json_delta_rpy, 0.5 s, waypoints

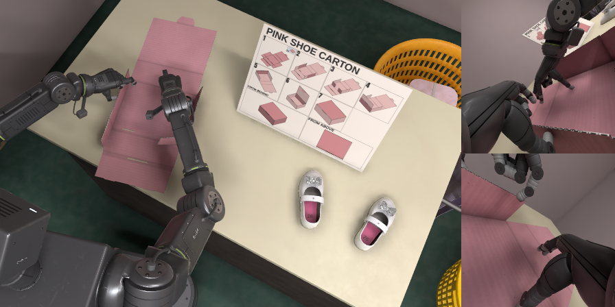R 667 -29 22, 21 12 -97, 85 47 24, 81, tips 12 -12 102, 20 88 105, 5 90 105, -8 34 55, -18 33 50. L 612 81 75, 24 -28 -93, -60 71 -37, 36, tips 14 -7 95, 13 -74 97, 5 -37 62, -8 -34 56, -18 -33 50. Base. Camera 41 -375 1281, 35 8 -93, 23 -97 0

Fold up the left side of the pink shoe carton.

{"right": {"position": {"x": -1.1, "y": 0.5, "z": -8.3}, "rotation": {"roll": 0.8, "pitch": -1.1, "yaw": -0.3}, "grip": 0.89, "thumb": {"thumb_x": 8.4, "thumb_y": 9.5, "thumb_z": 3.0}, "index": {"index_x": -0.2, "index_y": 1.2, "index_z": -0.5}, "middle": {"middle_x": 0.0, "middle_y": 0.2, "middle_z": 0.0}, "ring": {"ring_x": 0.0, "ring_y": 0.0, "ring_z": 0.7}, "little": {"little_x": 0.3, "little_y": 0.0, "little_z": 0.8}}, "left": {"position": {"x": 3.6, "y": -43.6, "z": -46.1}, "rotation": {"roll": -1.2, "pitch": -0.7, "yaw": 14.9}, "grip": 0.46, "thumb": {"thumb_x": 0.0, "thumb_y": 0.5, "thumb_z": 1.0}, "index": {"index_x": 0.0, "index_y": -0.1, "index_z": 0.0}, "middle": {"middle_x": -0.2, "middle_y": 0.0, "middle_z": 0.5}, "ring": {"ring_x": 0.0, "ring_y": -0.1, "ring_z": 0.0}, "little": {"little_x": 0.2, "little_y": 0.0, "little_z": 0.7}}, "base": {"forward": 0.0, "left": 0.2, "turn_left": 0.1}}
